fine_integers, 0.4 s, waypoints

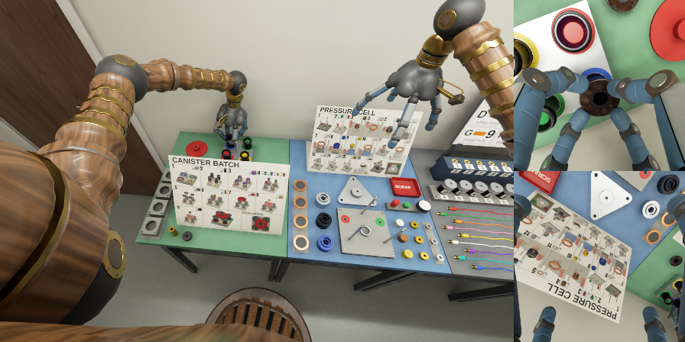R 751 -215 1236, 0 0 -100, 0 100 0, 195, tips 0 -110 179, 109 0 179, 0 109 179, -109 0 179. L 778 376 938, -11 16 -98, -58 79 19, 38, tips 0 27 177, 32 1 177, 0 -31 178, -32 2 177. Base. Camera 108 23 1721, 54 18 -82, 31 -95 0
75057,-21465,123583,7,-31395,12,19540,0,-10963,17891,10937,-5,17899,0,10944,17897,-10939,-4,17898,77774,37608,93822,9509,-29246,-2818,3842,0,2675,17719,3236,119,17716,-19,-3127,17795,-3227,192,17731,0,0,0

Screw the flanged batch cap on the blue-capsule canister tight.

75056,-21464,123572,6,-31401,1,19540,0,-10955,17894,10935,-12,17901,0,10935,17901,-10935,-12,17901,77559,37715,93377,9495,-29248,-2780,2365,0,686,16589,307,13,16140,-24,116,15962,-99,18,16088,1,1,-5
